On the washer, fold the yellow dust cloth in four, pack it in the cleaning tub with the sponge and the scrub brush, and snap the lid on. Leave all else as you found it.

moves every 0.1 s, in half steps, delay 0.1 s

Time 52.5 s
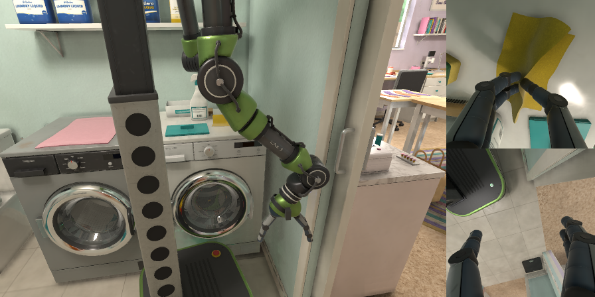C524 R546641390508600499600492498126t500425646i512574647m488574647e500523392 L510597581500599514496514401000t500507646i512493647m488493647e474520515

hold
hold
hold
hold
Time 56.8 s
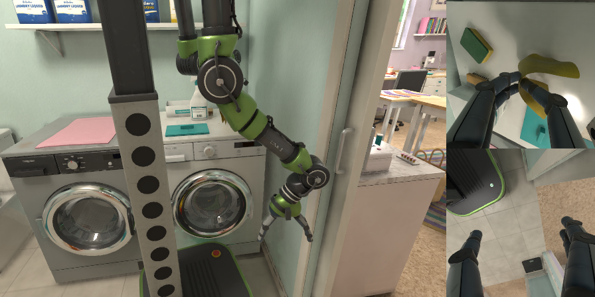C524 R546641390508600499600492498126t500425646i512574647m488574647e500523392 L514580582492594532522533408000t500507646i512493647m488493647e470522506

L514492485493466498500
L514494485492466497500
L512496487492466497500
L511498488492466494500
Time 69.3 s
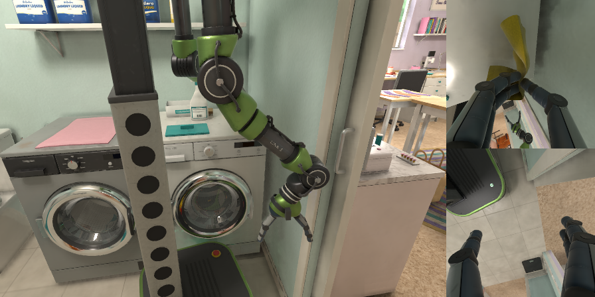C524 R546641390508600499600492498126t500425646i512574647m488574647e500523392 L525579569539589476591459500000t500507646i512493648m488494647e465523500

hold
hold
hold
hold
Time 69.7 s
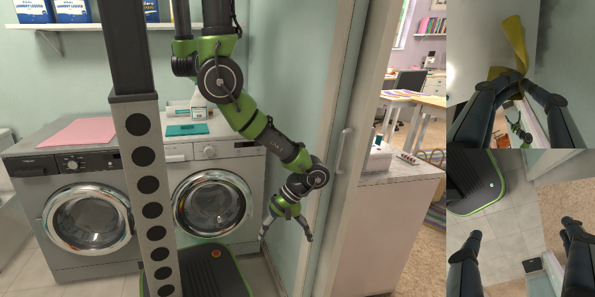C524 R546641390508600499600492498126t500425646i512574647m488574647e500523392 L525579569539589476591459500000t500507646i512493648m488494647e465523500

hold
hold
L500504500501498502500
L500504500505498503500
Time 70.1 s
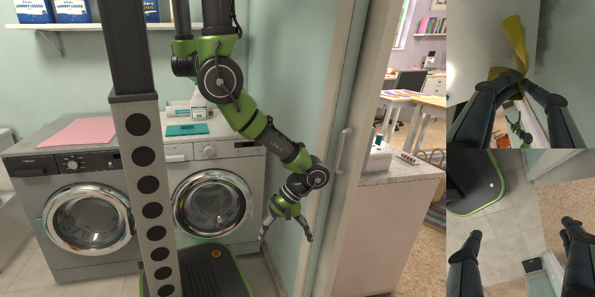C524 R546641390508600499600492498126t500425646i512574647m488574647e500523392 L525579569539589476591459500000t500507646i512493648m488494647e465523500

L502504499508496506500
L502504499509496508500
L503504500511494509500
L501504502511494509500
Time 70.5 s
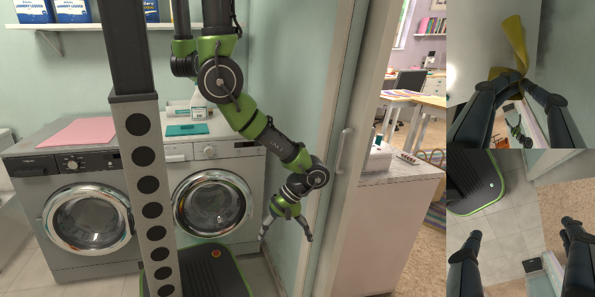C524 R546641390508600499600492498126t500425646i512574647m488574647e500523392 L525579569536591480593463500000t500507646i512493648m488494647e465523498

L501504502514494509500
L500504500514494509500
L503504500514496509500
L503502500512496511500
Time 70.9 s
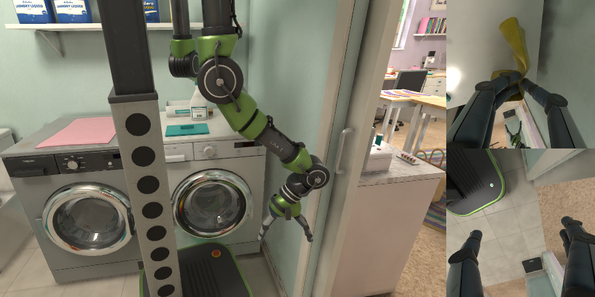C524 R546641390508600499600492498126t500425646i512574647m488574647e500523392 L525579569532594488595468500000t500507646i512493648m488494647e464523494

L503504500512496511500
L503504500512494511500
L501504502514494509500
L501504502512496508500
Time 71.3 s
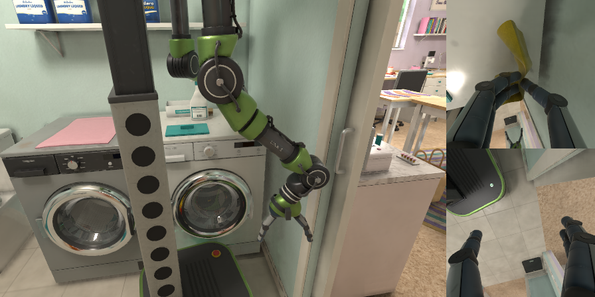C524 R546641390508600499600492498126t500425646i512574647m488574647e500523392 L526580570527596495596473501000t500507646i512493648m488494647e463523492

L503504500509496508500
L502504499508498506500
hold
hold
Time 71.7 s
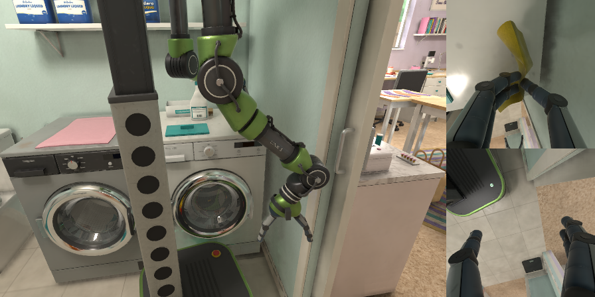C524 R546641390508600499600492498126t500425646i512574647m488574647e500523392 L526580570523597500597477501000t500507646i512493648m488494647e462523491

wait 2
L498504501
hold
L501506502501498502500
L501508502501498504500
L505514503502498509500
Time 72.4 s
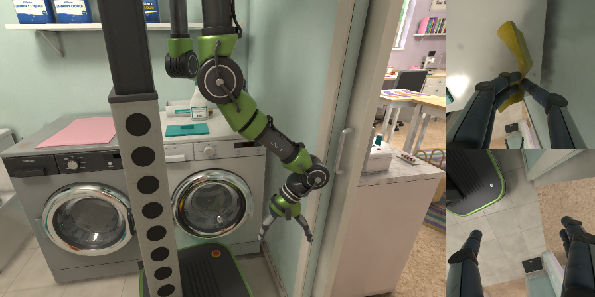C524 R546641390508600500600492498126t500425646i512574647m488574647e500523392 L526580570523597501597477501000t500507646i512493648m488494647e462523491

L507518505502498511500
L510526505503498513500
L507530505505496514500
L501534504
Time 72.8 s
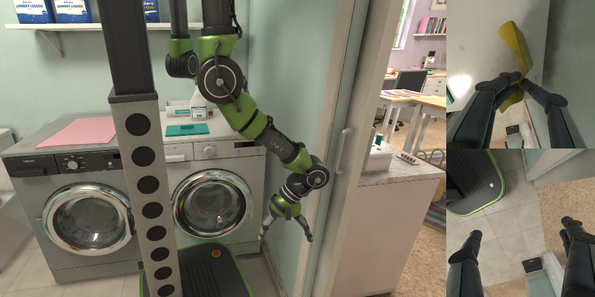C524 R546641390508600499600492498126t500425646i512574647m488574647e500523392 L527583571516599502599484502000t500507646i512493648m488494647e463523492

L493534504
L486536505501498502500
L481534503502498499500
L477532501502498496500
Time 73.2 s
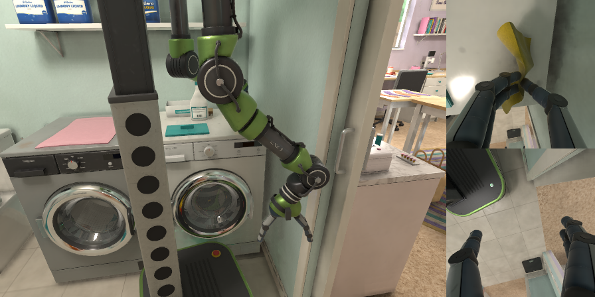C524 R546641390508600500600492498126t500425646i512574647m488574647e500523392 L526588572513599504599486504000t500507646i512493648m488494647e463523493

L476532500502498493500
L473530500502498490500
L472528498501498489500
L470528499501498489500
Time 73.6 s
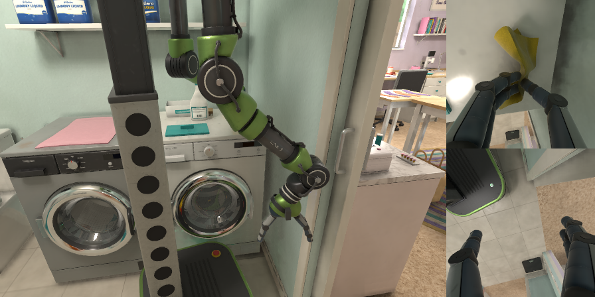C524 R546641390508600500600492498126t500425646i512574647m488574647e500523392 L523591572517598504598483504000t500507646i512493648m488494647e462523491

L470526499501498489500
L467526499501500489500
L467524499501500489500
L466522498499500487500
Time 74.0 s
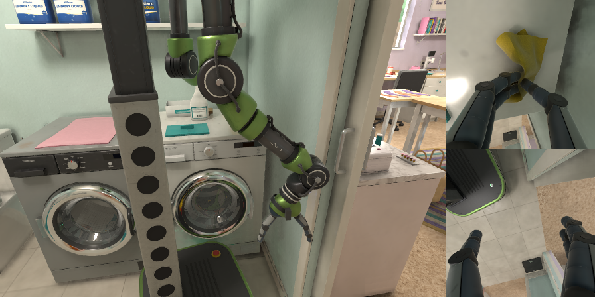C524 R546641390508600500600492498126t500425646i512574647m488574647e500523392 L518595572523597505597477505000t500507646i512493648m488494647e462523489

L466522498501500486500
L466522498501500486500
L466522498501500486500
L466522498500500484500
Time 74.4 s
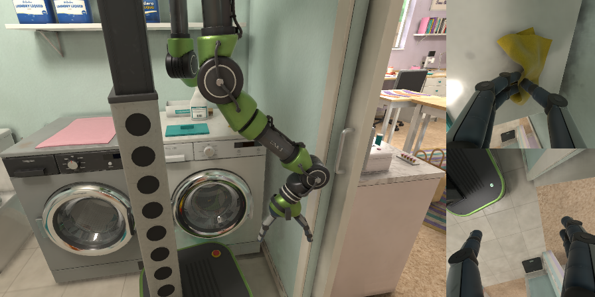C524 R546641390508600500600492498126t500425646i512574647m488574647e500523392 L513598571530595505595470505000t500507646i512493648m488494647e463523488

L465520496500500484500
L465520496501500483500
L465518496500500482500
L465518496500502482500
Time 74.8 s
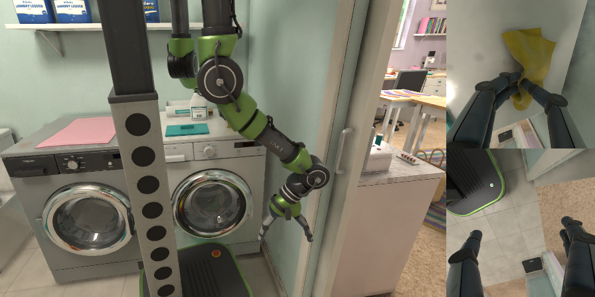C524 R546641390508600500600492498126t500425646i512574647m488574647e500523392 L508600571538592505592461505000t500507646i512493648m488494647e464523488

L465516496500502482500
L466516495500502484500
L470514497500500484500
L476512497
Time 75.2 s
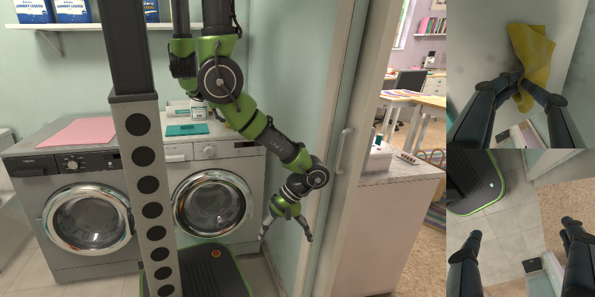C524 R546641390508600500600492498126t500425646i512574647m488574647e500523392 L503602570547588505588452504000t500507646i512493648m488494647e465523491

L483510496501500492500
hold
hold
L497504500
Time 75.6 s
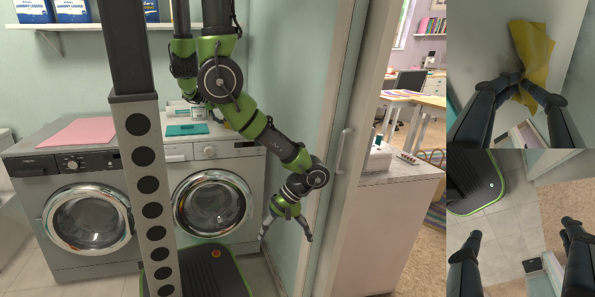C524 R546641390508600500600492498126t500425646i512574647m488574647e500523392 L501603570551586505586448504000t500507646i512493648m488494647e465523492

hold
hold
L501500502498500501500
L504496502500500503500
L508490501500500506500
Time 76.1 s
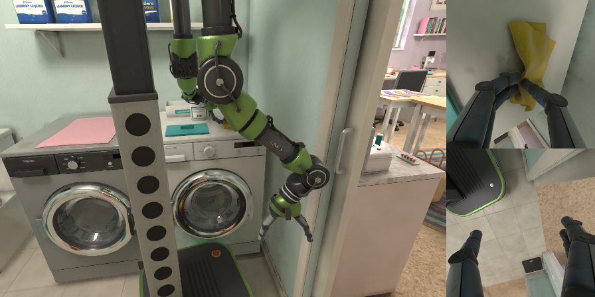C524 R546641390508600500600492498126t500425646i512574647m488574647e500523392 L501603570551586505586449504000t500507646i512493648m488494647e465523492

L511482501501500510500
L517474501499500514500
L520468501500500516500
L521464503499498517500
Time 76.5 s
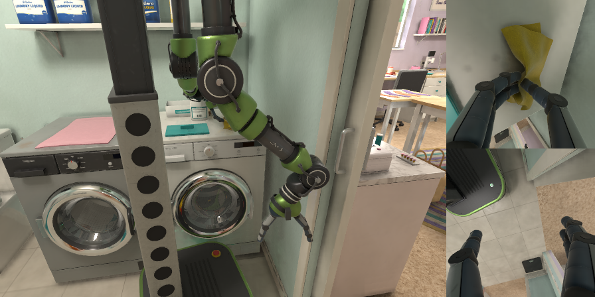C524 R546641390508600499600492498126t500425646i512574647m488574647e500523392 L503599570546589504588454504000t500507646i512493648m488494647e465523488

L521464503502498517500
L521462503502498517500
L524462503502500517500
L524464503500500516500
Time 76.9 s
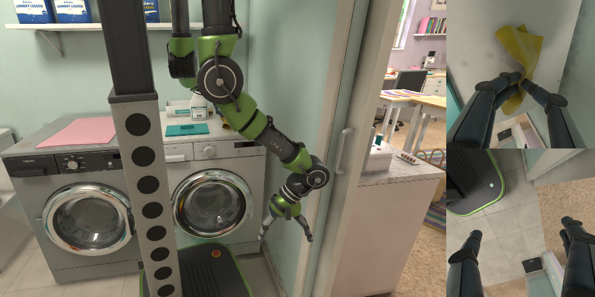C524 R546641390508600499600492498126t500425646i512574647m488574647e500523392 L506593571538593505592462505000t500507646i512493648m488494647e464522485

L527466503500500516500
L528468502499500514500
L531468502499500514500
L531470502499500514500
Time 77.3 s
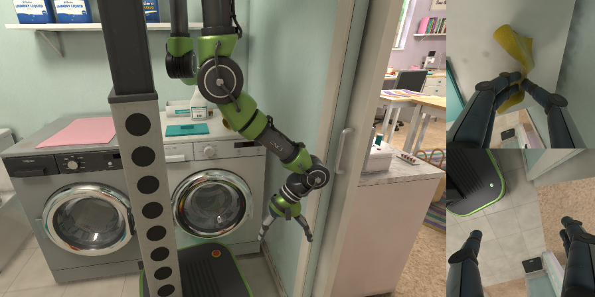C524 R546641390508600499600492498126t500425646i512574647m488574647e500523392 L510588571529595505595470505000t500507646i512493648m488494647e462522485

L534472502499500514500
L534474502501500513500
L537474502501500513500
L538476501499500511500
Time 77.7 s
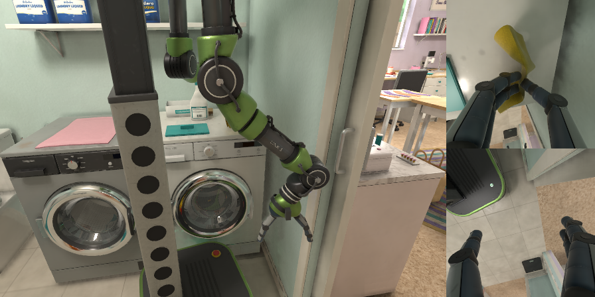C524 R546641390508600499600492498126t500425646i512574647m488574647e500523392 L515583572522597505597478505000t500507646i512493648m488494647e462522486

L540480503499500511500
L541484504499500511500
L542488506499500511500
L544492504499500508500
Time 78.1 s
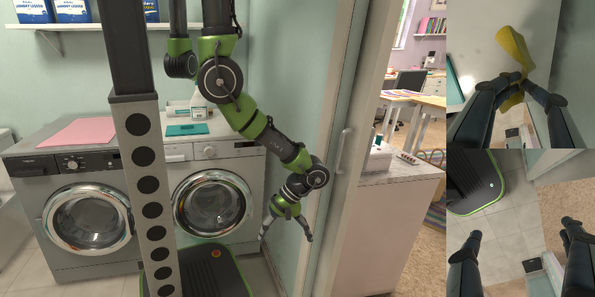C524 R546641390508600500600492498126t500425646i512574647m488574647e500523392 L521579572515599504599484505000t500507646i512493648m488494647e462523490

L544498502499500508500
L541502501501500507500
L537506500500500506500
L528506502
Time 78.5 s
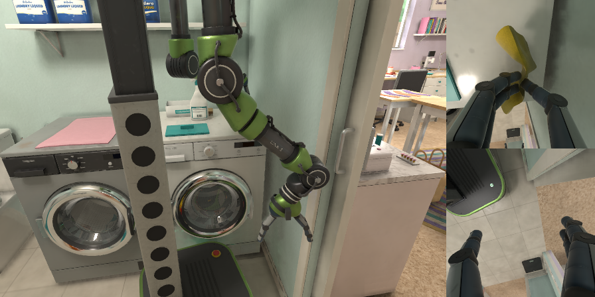C524 R546641390508600499600492498126t500425646i512574647m488574647e500523392 L527578573511599504599489505000t500507646i512493648m488494647e463523494

L520506501500500503500
L511506501
hold
hold
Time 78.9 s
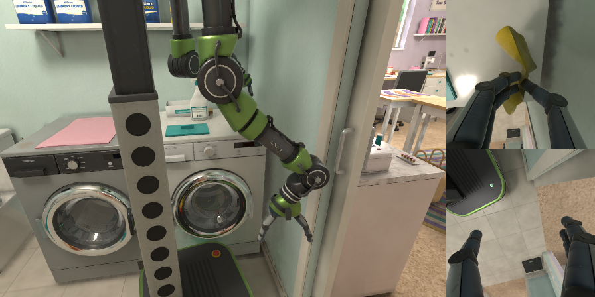C524 R546641390508600499600492498126t500425646i512574647m488574647e500523392 L531579573509600504599491505000t500507646i512493648m488494647e464523496

hold
hold
hold
hold
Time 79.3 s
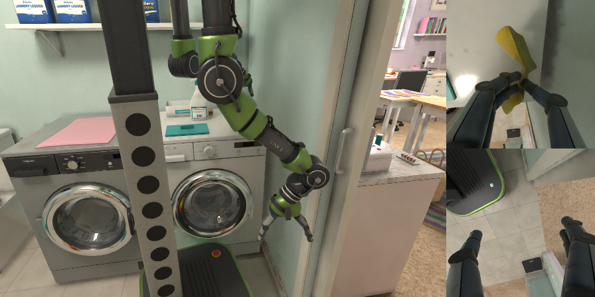C524 R546641390508600500600492498126t500425646i512574647m488574647e500523392 L531579573509600504599491505000t500507646i512493648m488494647e464523496

hold
hold
L499508498500500503500
L497512497500500506500
L493520495499500508500
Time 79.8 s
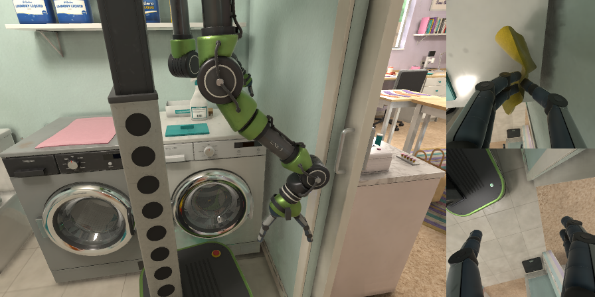C524 R546641390508600500600492498126t500425646i512574647m488574647e500523392 L531579573508600504600491505000t500507646i512493648m488494647e464523496

L490524495499500508500
L482522495499500508500
L479518494
L473514494
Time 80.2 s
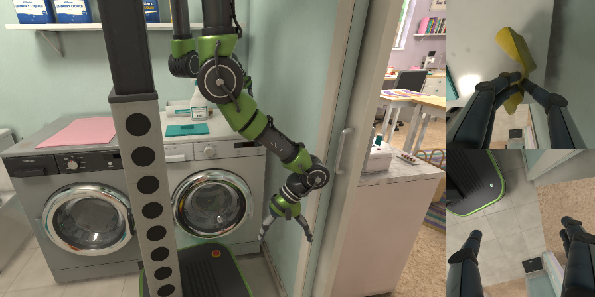C524 R546641390508600499600492498126t500425646i512574647m488574647e500523392 L529582572504600504600496505000t500507646i512493648m488494647e464523496

L471514494
L471512494
L469512492
L469512492500500503500
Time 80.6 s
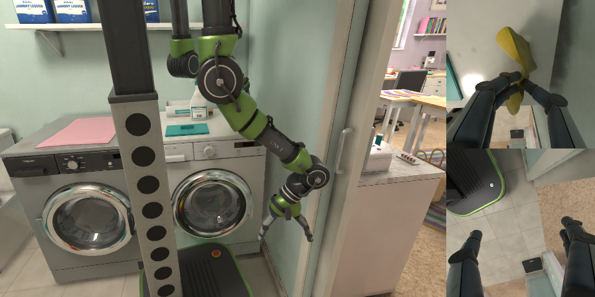C524 R546641390508600500600492498126t500425646i512574647m488574647e500523392 L525584571503600504600497505000t500507646i512493648m488494647e463523493

L471512494
L469512495
L472512495
L475510495
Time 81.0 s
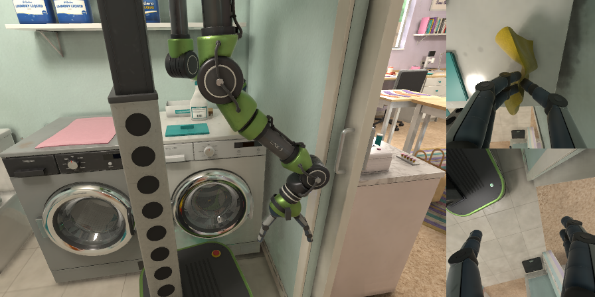C524 R546641390508600500600492498126t500425646i512574647m488574647e500523392 L520585571502600504600498505000t500507646i512493648m488494647e462523491

L480508496
hold
L493506498
hold
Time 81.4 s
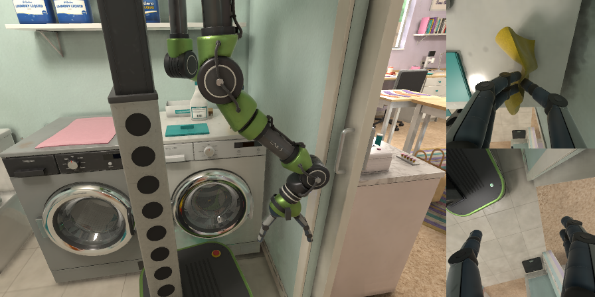C524 R546641390508600500600492498126t500425646i512574647m488574647e500523392 L517586570502600504600498505000t500507646i512493648m488494647e461523490

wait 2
L499502498
L500500500498500501500
L502496499
L506492500495500504500
